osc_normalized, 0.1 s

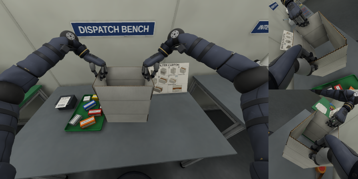R 552 -85 1131, -9 0 -100, -10 99 1, 0, tips 16 40 124, 22 53 125, 5 53 125, -12 53 121, -27 51 109. L 572 196 1120, -14 0 -99, -10 99 1, 0, tips 16 -38 125, 26 -49 125, 5 -52 125, -13 -52 122, -28 -51 109. Base. Head 0 41. Camera 135 0 1414, 75 0 -66, 0 -100 0

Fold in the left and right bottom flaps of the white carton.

[0.000, 0.000, 0.000, 0.000, 0.000, 0.000, 1.00, 0.004, -0.005, 0.008, 0.000, 0.000, 0.000, 0.000, 0.000, 0.000, 0.000, 0.000, 0.000, 0.007, -0.002, 0.002, 0.000, 0.000, 0.000, 0.000, 0.000, 0.000, 1.00, 0.000, 0.000, 0.000, 0.001, -0.007, 0.003, 0.000, -0.006, 0.002, 0.000, 0.000, 0.000, 0.000, 0.000, 0.000, 0.000, 0.000, -0.080, 0.000, 0.000]
